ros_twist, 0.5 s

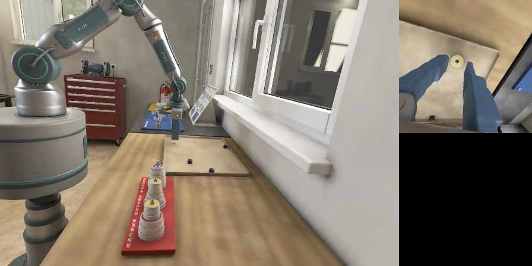R 565 -53 847, 6 14 -99, 39 91 15, 36. Base. Camera 116 -991 1156, 51 81 -27, 86 -51 9

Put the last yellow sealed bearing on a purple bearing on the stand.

twist: {linear: {x: -0.001, y: -0.001, z: -0.022}, angular: {x: 0.00, y: 0.00, z: 0.00}}
gripper: {position: 0.036}
cmd_vel: {linear: {x: 0.000, y: 0.000}, angular: {z: 0.000}}
